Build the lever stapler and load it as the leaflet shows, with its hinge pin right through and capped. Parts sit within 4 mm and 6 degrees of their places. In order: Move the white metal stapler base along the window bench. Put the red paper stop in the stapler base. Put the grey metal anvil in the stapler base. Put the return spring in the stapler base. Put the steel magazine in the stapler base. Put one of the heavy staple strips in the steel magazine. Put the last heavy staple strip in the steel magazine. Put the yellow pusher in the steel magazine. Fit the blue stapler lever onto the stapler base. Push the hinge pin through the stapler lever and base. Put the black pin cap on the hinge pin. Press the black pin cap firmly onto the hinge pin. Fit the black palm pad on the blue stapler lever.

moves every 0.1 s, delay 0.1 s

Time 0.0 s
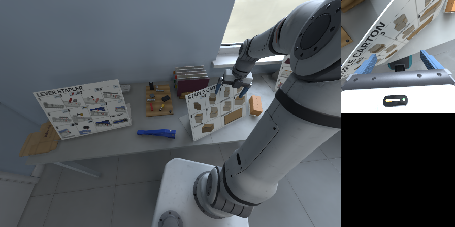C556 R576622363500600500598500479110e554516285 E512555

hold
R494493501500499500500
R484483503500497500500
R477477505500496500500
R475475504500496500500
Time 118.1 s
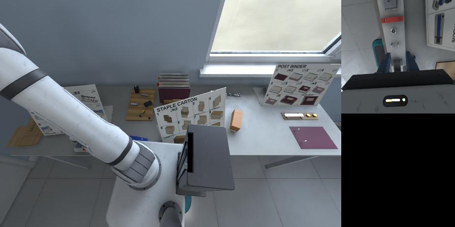C558 R396666320500600500503500600036e429525299 E415558

R523471533
R523469535
R522468536
R522469536
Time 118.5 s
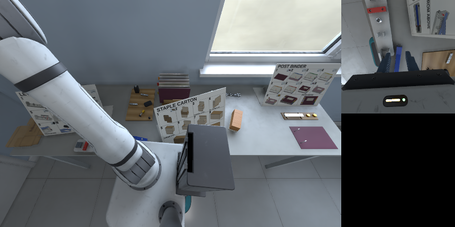C558 R406653335500600500503500600036e443519299 E415558

R523471536500501500500
R525473537
R527474536501502499500
R527475536501503499500
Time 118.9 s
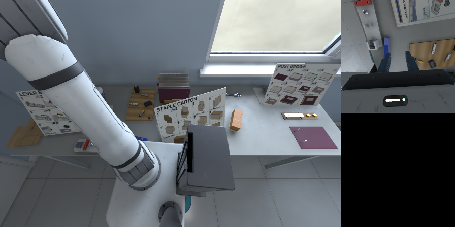C558 R415643349499600500505500600036e453516298 E415558

R527474535501503499500
R528473535500503499500
R529472534500503499500
R529472533
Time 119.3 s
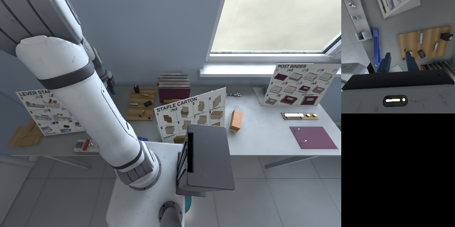C558 R428631364500600500510500600036e460515298 E415558

R528473532501502499500
R526477529500503499500
R520483523500502500500
R512489516
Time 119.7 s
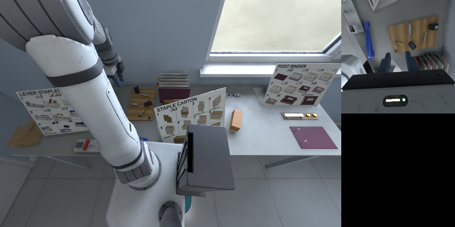C558 R439621376500600500513500599036e463515299 E415558

R505494508
hold
hold
R500500500
R500500500500501500500
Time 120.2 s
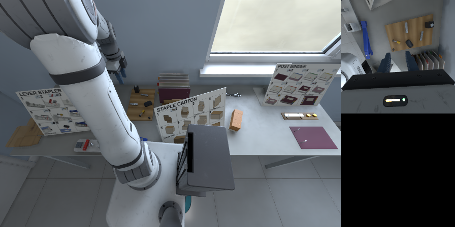C558 R440620378500600500513500599036e463515300 E415558

B495500500
B486500500
B476500500
B468500500
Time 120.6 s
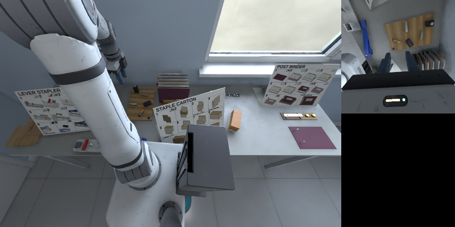C558 R440620378500600500513500599036e465515300 E415558

B461500501
B455500501
B452500501
B451500501
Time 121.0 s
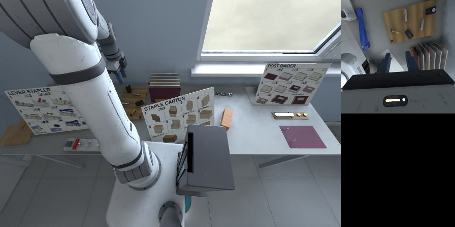C558 R440620378500600500513500599036e466515300 E415558

B452500501
B455500502
B461500502
B469500502
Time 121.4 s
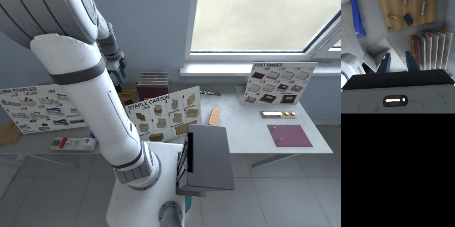C558 R440620378500600500513500599036e465515300 E415558

B478500502
B488500502
hold
hold
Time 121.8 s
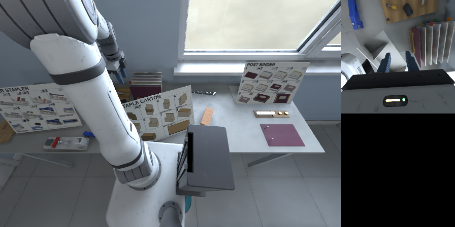C558 R440620378500600500513500599036e463515300 E415558

hold
hold
R507499502500501500500 B500500500
R515499506500503500500
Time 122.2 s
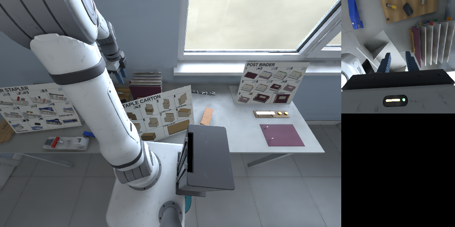C558 R440620378500600500513500599036e464515300 E415558

R529500511500506500500
R540501515500509500500
R546501517500510500500
R548501517500510500500
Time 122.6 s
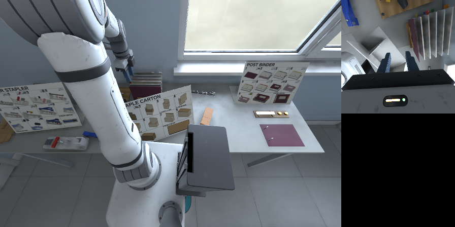C558 R454620383499600500524500597036e467516303 E415558

R549500517500510499500
R550500517500510499500
R550500518500510499500
R549500518500510499500
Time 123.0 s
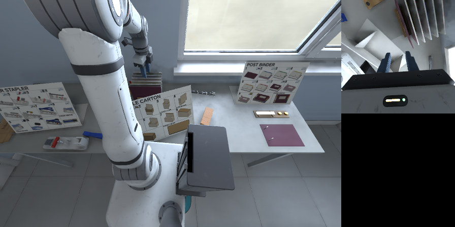C558 R475620390499600500538501593036e474518309 E415558

R548500516500510499500
R548500515500510500500
R549501516501511500500
R549504517501511499500
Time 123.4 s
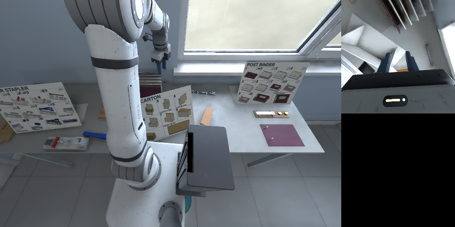C558 R496620397499600500552501586036e481521316 E415558

R549506517500512499500
R550508517500512499500
R549511517500513499500
R547512515500513500500
